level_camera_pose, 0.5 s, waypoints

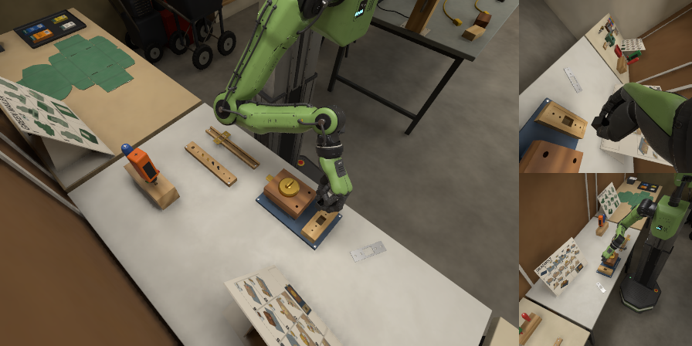R 177 639 323, -31 93 -22, 58 0 -82, 16, tips 15 31 125, 23 63 125, 6 62 125, -10 41 59. Base. Camera 806, 0 84 54, 100 -1 0
R544660331469593478558500418016t500500500i500500500m500500500r500500500 B500500500

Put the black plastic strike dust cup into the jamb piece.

R544660331469593478557500418001t500507498i500497499m500496498r500500501 B500500525
